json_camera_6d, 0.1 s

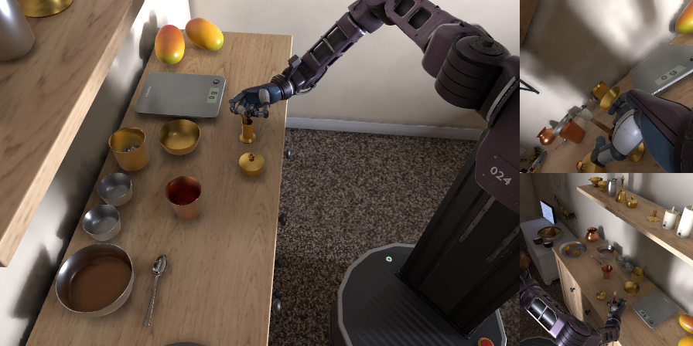R -33 -134 974, -28 80 -53, -95 -16 27, 25, tips 13 13 91, 13 66 91, 6 36 62, -9 34 55, -18 32 50. Camera 1553, 0 -63 -78
{"arm": {"position": [-0.033, -0.134, 0.974], "rotation": [-0.133, -0.583, -0.801, -0.949, -0.157, 0.272], "gripper": 0.025, "thumb": [0.013, 0.013, 0.091], "index": [0.013, 0.066, 0.091], "middle": [0.006, 0.036, 0.062], "ring": [-0.009, 0.034, 0.055], "little": [-0.018, 0.032, 0.050]}}

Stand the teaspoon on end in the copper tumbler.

{"arm": {"position": [-0.032, -0.137, 0.974], "rotation": [-0.132, -0.584, -0.801, -0.950, -0.157, 0.271], "gripper": 0.026, "thumb": [0.013, 0.013, 0.091], "index": [0.013, 0.066, 0.092], "middle": [0.006, 0.036, 0.061], "ring": [-0.009, 0.033, 0.054], "little": [-0.018, 0.032, 0.049]}}
